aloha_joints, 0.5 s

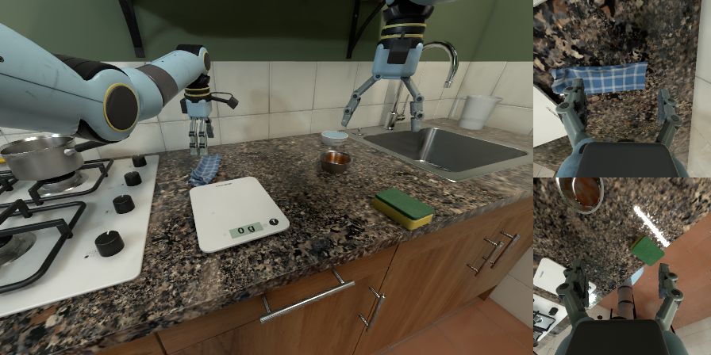R joints 87 -22 11 -2 -97 22, 641 6 170, 0 0 -100, 0 -100 0, 104. L joints 60 20 43 8 -98 97, 639 459 63, 8 6 -100, 92 38 9, 104. Torso joints 494. Head 24 29. Camera 155 38 289, 80 36 -48, 41 -91 0
[1.051, 0.349, 0.755, 0.143, -1.716, 1.695, 1.00, 1.520, -0.382, 0.184, -0.027, -1.686, 0.380, 1.00, 0.494, 0.422, 0.501]

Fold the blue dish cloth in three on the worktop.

[0.988, 0.356, 0.934, 0.202, -1.857, 1.119, 1.00, 1.519, -0.383, 0.184, -0.027, -1.685, 0.380, 1.00, 0.494, 0.423, 0.500]
